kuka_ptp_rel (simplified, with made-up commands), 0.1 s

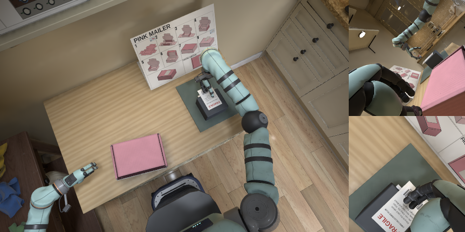R joints 66 49 -37 55 123 -142 67, 519 -355 1030, -73 -1 -68, 68 1 -73, 58, tips 12 4 105, 18 75 106, 3 75 105. L joints 27 75 -36 99 -45 56 78, 437 243 1014, 15 -55 -82, -21 79 -57, 17, tips 13 -25 105, 18 -54 105, 4 -54 105. Torso joints 313. Base. Camera 262 -54 1940, 24 -12 -96, -45 -89 0

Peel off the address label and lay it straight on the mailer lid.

R: PTP_REL {A1 0.65, A2 0.72, A3 -0.62, A4 0.57, A5 1.45, A6 -0.58, A7 0.87}
R: GRIP(58.1)
L: PTP_REL {A1 -0.07, A2 0.56, A3 0.75, A4 0.71, A5 0.00, A6 -0.07, A7 0.74}
L: GRIP(16.9)
SET_torso({t1 -4.5})
